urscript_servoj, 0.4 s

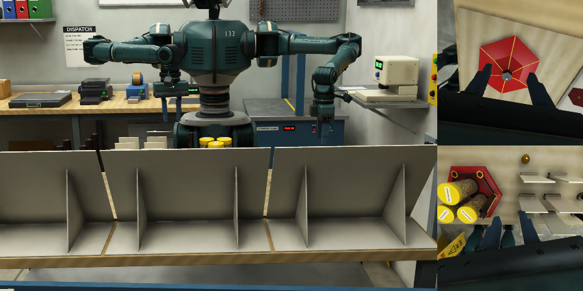R joints 91 40 -91 105 -89 89 52, 444 -145 248, 1 1 -100, 24 -97 0, 32. L joints 92 65 -106 99 -91 76 -57, 450 358 171, 0 0 -100, 100 -1 0, 62. Torso joints 498. Base. Camera 2002 -12 597, -96 1 -28, 2 100 -1
servoj([1.5870, 0.6915, -1.5833, 1.8394, -1.5615, 1.5577, 0.9086]) # right
rq_move(180) # right
servoj([1.6127, 1.1381, -1.8587, 1.7265, -1.5918, 1.3239, -0.9896]) # left
rq_move(110) # left
set_torso([0.498])
set_base([0.000, 0.000, 0.0000])

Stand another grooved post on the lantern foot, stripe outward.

servoj([1.5559, 0.9350, -1.5776, 1.7858, -1.5809, 1.5515, 0.1982]) # right
set_base([0.000, 0.000, 0.0001])
